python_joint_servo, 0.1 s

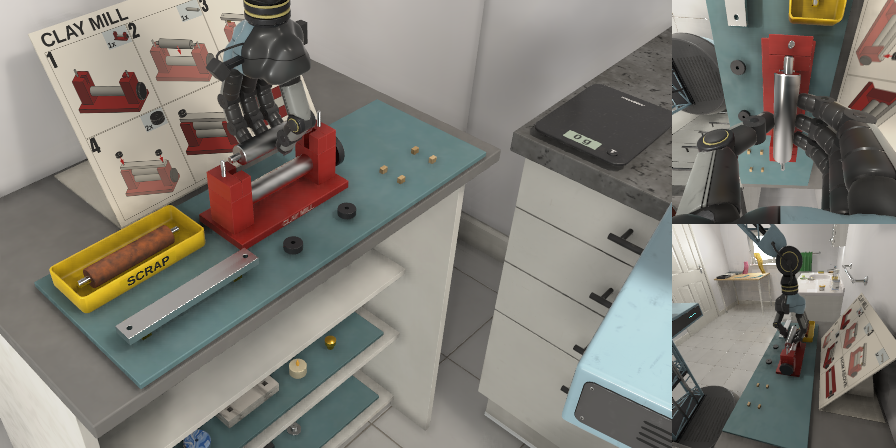R joints 2 31 4 106 -3 43 12, 698 7 141, 0 0 -100, 99 -17 0, 23, tips 0 -23 174, 30 23 177, 0 23 177, -30 23 177. Torso joints 530. Camera 101 723 736, 44 -64 -63, -82 -57 1
arm.servo_j([0.043, 0.538, 0.068, 1.855, -0.049, 0.752, 0.217])
arm.gripper.move(0.023)
arm.move_thumb(0.000, -0.023, 0.174)
arm.move_index(0.030, 0.023, 0.177)
arm.move_middle(0.000, 0.023, 0.177)
arm.move_ring(-0.030, 0.023, 0.177)
torso.move(0.530)

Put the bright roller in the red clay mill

arm.servo_j([0.044, 0.541, 0.068, 1.851, -0.049, 0.753, 0.216])
arm.gripper.move(0.009)
arm.move_thumb(0.000, 0.003, 0.163)
arm.move_index(0.030, 0.009, 0.172)
arm.move_middle(0.000, 0.004, 0.170)
arm.move_ring(-0.030, 0.007, 0.172)
